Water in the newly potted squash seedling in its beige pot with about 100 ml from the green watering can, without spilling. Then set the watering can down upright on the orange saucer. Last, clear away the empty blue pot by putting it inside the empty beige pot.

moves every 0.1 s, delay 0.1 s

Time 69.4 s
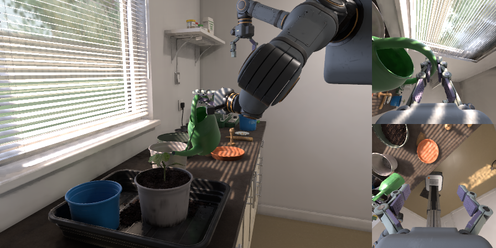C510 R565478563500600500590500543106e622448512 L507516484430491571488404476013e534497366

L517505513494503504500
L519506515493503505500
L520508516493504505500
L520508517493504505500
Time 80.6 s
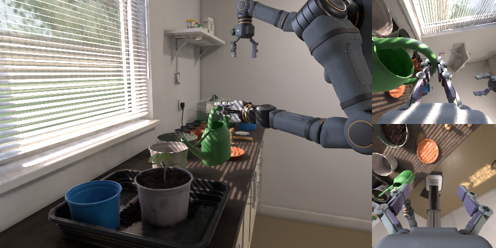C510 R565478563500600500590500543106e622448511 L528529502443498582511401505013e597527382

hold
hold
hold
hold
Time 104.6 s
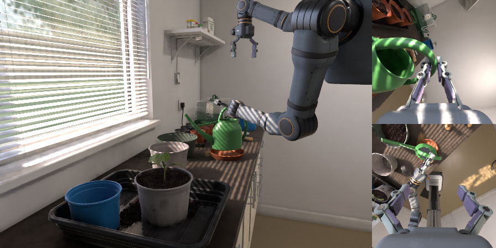C510 R565478563500600500590500543106e622448511 L557539571517510598532405505013e580534440

hold
hold
hold
hold
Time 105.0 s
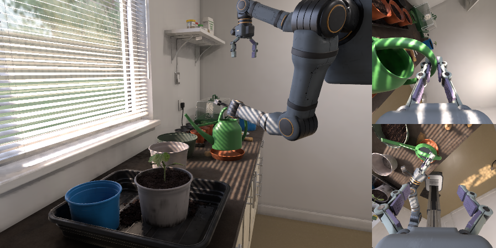C510 R565478563500600500590500543106e622448511 L557539571517510598532405505013e580534440

hold
hold
hold
hold
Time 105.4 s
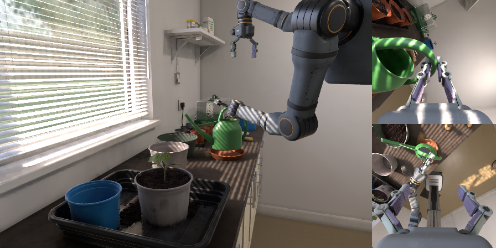C510 R565478563500600500590500543106e622448511 L557539571517510598532405505013e580534440

hold
hold
hold
hold
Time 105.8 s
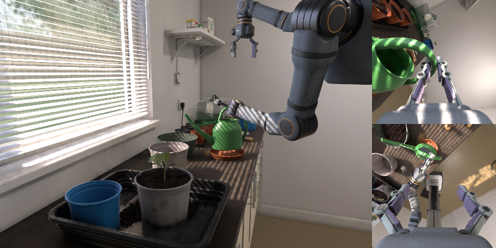C510 R565478563500600500590500543106e622448511 L557539571517510598532405505013e580534440

hold
hold
hold
hold
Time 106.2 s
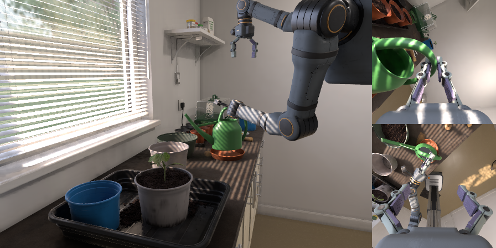C510 R565478563500600500590500543106e622448511 L557539571517510598532405505013e580534440

hold
hold
hold
hold
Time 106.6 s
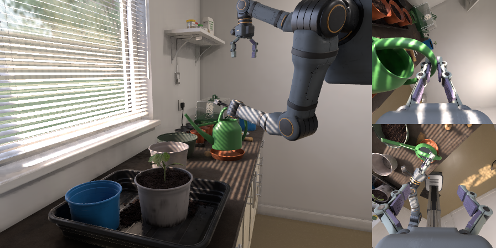C510 R565478563500600500590500543106e622448511 L557539571517510598532405505013e580534440

hold
hold
hold
hold
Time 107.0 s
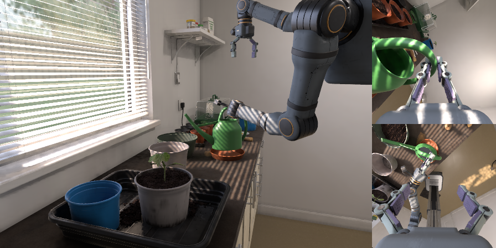C510 R565478563500600500590500543106e622448511 L557539571517510598532405505013e580534440

hold
hold
hold
hold
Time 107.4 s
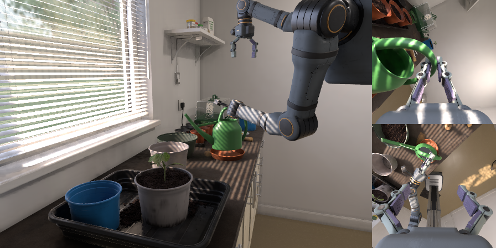C510 R565478563500600500590500543106e622448511 L557539571517510598532405505013e580534440

hold
hold
hold
hold
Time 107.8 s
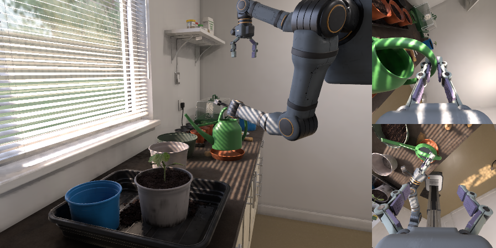C510 R565478563500600500590500543106e622448511 L557539571517510598532405505013e580534440

hold
hold
hold
hold
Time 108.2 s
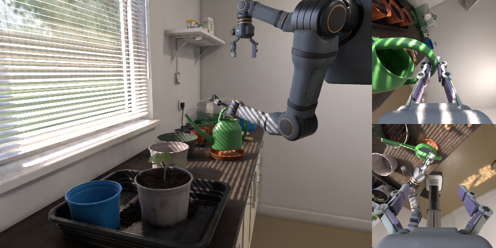C510 R565478563500600500590500543106e622448511 L557539571517510598532405505013e580534440

hold
hold
hold
L502499498
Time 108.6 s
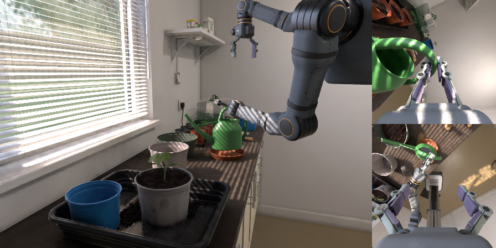C510 R565478563500600500590500543106e622448511 L557539571517510598532405505013e580534440

L502501498
L503503498
L503505499
L503506499500500501500
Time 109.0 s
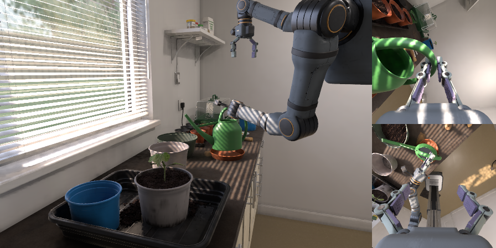C510 R565478563500600500590500543106e622448511 L557539571517510598532405505013e581534440

L503506499
L503506498500500502500
L503507498
L503507498
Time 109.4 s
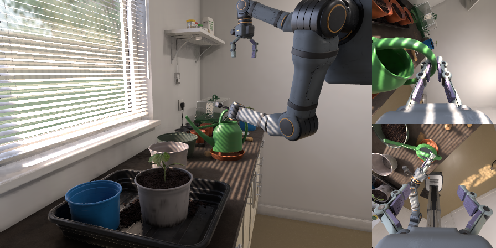C510 R565478563500600500590500543106e622448511 L557542571517510598532405505013e581534439

L503507499
L502507499
L502507499
L501505499
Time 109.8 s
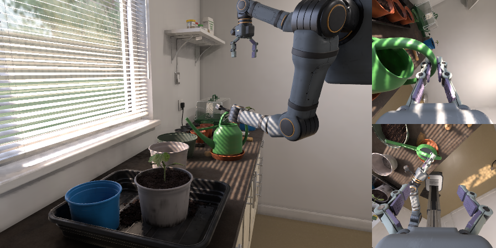C510 R565478563500600500590500543106e622448511 L558545571517510598533406504013e581534439

L501503499499499501500
L502502499
hold
hold
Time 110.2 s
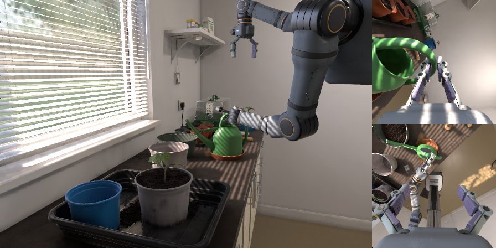C510 R565478563500600500590500543106e622448511 L558547571516511598533406505013e581534439

L502499499
hold
hold
hold
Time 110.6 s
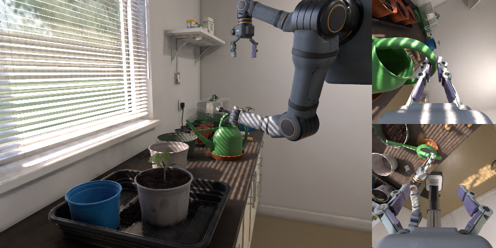C510 R565478563500600500590500543106e622448511 L558547571515511598534406506013e581534439

hold
hold
hold
hold
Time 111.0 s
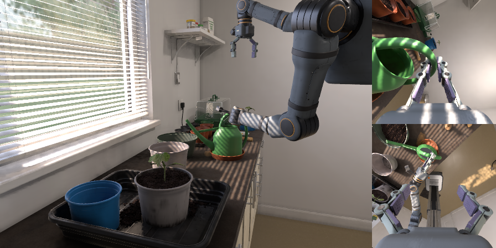C510 R565478563500600500590500543106e622448511 L558547571516511598534406506013e581534439

hold
hold
hold
hold
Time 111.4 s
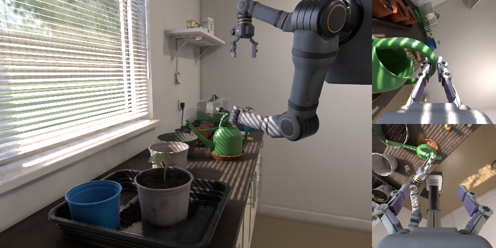C510 R565478563500600500590500543106e622448511 L558547571516511598534406506013e581534439

hold
hold
hold
hold
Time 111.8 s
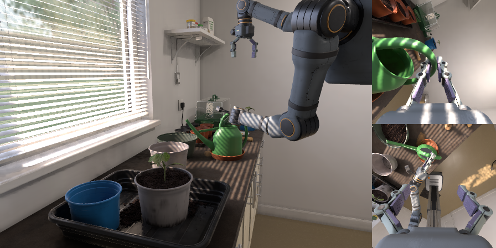C510 R565478563500600500590500543106e622448511 L558547571516511598534406506013e581534439

hold
hold
hold
hold
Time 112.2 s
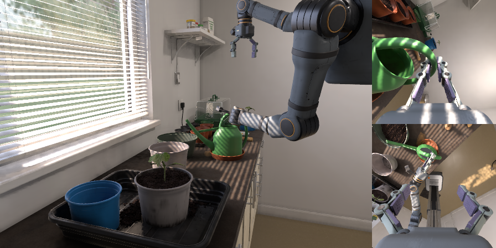C510 R565478563500600500590500543106e622448511 L558547571516511598534406506013e581534439

hold
hold
hold
hold
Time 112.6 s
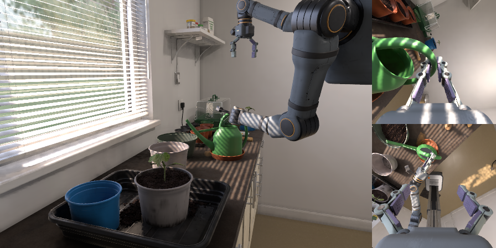C510 R565478563500600500590500543106e622448511 L558547571516511598534406506013e581534439

hold
hold
hold
hold
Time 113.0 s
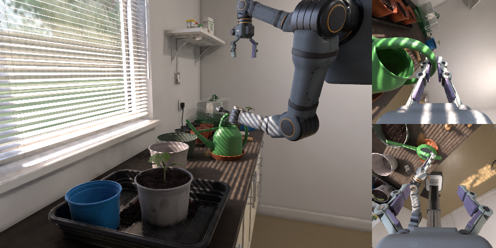C510 R565478563500600500590500543106e622448511 L558547571516511598534406506013e581534439

hold
hold
hold
hold
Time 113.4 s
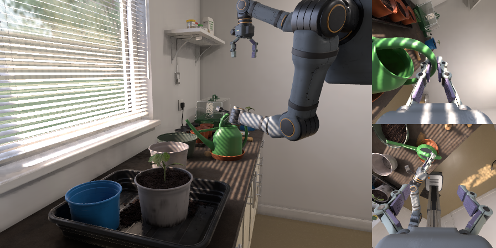C510 R565478563500600500590500543106e622448511 L558547571516511598534406506013e581534439

hold
hold
hold
hold
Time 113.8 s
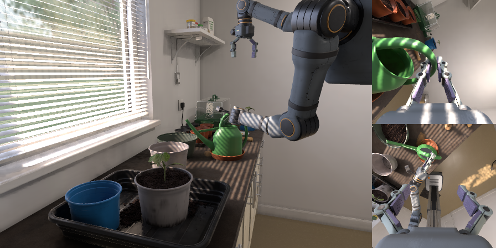C510 R565478563500600500590500543106e622448511 L558547571516511598534406506013e581534439

hold
hold
hold
hold
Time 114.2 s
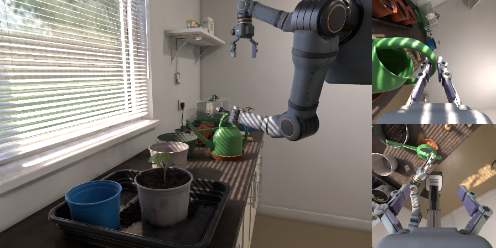C510 R565478563500600500590500543106e622448511 L558547571516511598534406506013e581534439

hold
hold
hold
hold
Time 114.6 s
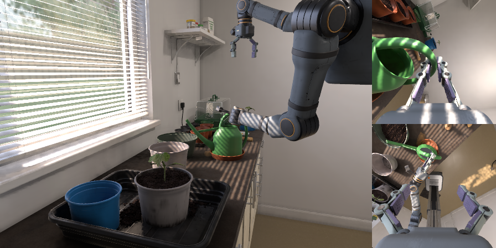C510 R565478563500600500590500543106e622448511 L558547571516511598534406506013e581534439

hold
hold
hold
hold
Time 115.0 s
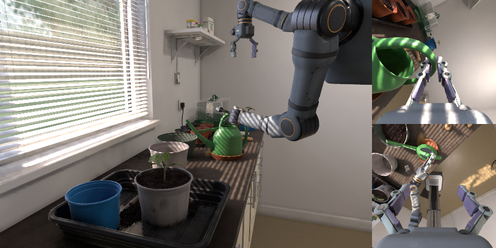C510 R565478563500600500590500543106e622448511 L558547571516511598534406506013e581534439

hold
hold
hold
hold
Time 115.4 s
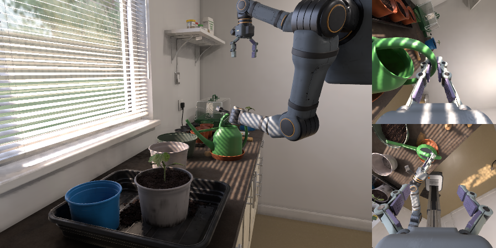C510 R565478563500600500590500543106e622448511 L558547571516511598534406506013e581534439

hold
hold
hold
hold
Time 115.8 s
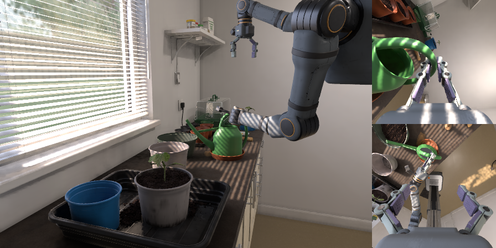C510 R565478563500600500590500543106e622448511 L558547571516511598534406506013e581534439

hold
hold
hold
hold
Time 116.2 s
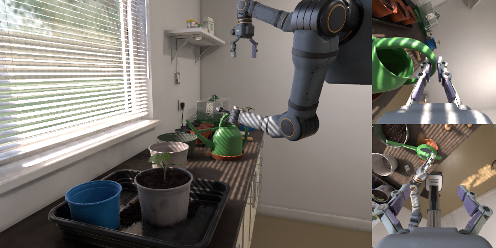C510 R565478563500600500590500543106e622448511 L558547571516511598534406506013e581534439

L502499499
L502500499
L502501499
L501501498
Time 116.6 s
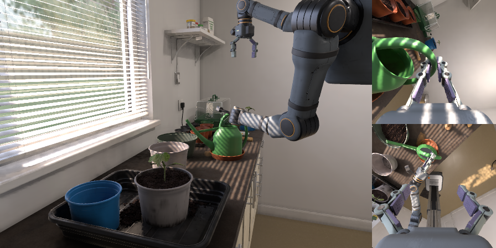C510 R565478563500600500590500543106e622448511 L558547571515511598534406506013e581534439

L501501498
L501502498
hold
hold
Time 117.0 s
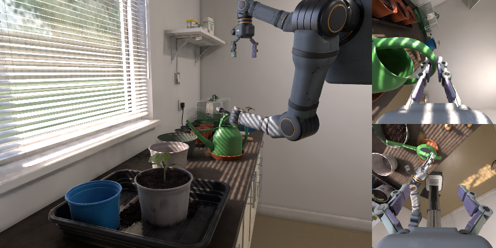C510 R565477563500600500590500543106e622448511 L558547570515511598534406505013e581534439

hold
hold
hold
hold
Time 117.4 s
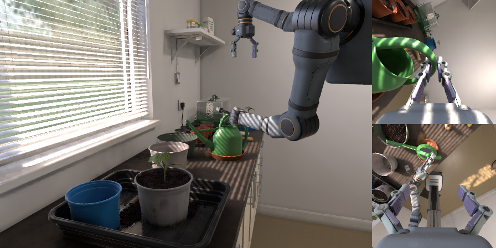C510 R565478563500600500590500543106e622448511 L558547570515511598534406505013e581534440

L501502499
hold
hold
hold
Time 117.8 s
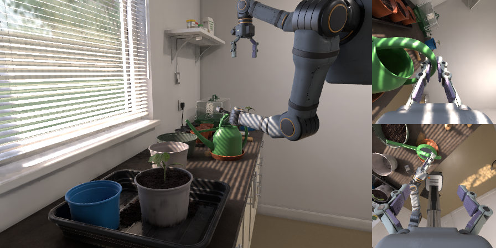C510 R565478563500600500590500543106e622448511 L558547570515511598534406505013e581534440

hold
hold
hold
hold
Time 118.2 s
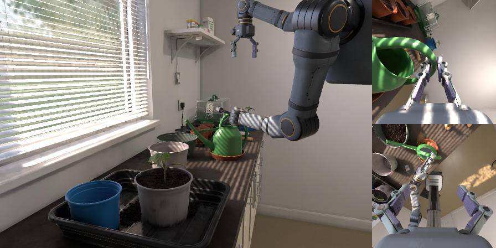C510 R565478563500600500590500543106e622448511 L558547570515511598534406505013e581534440

hold
hold
hold
hold
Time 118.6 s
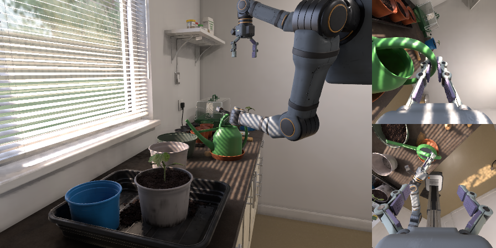C510 R565478563500600500590500543106e622448511 L558547570515511598534406505013e581534440

hold
hold
hold
hold
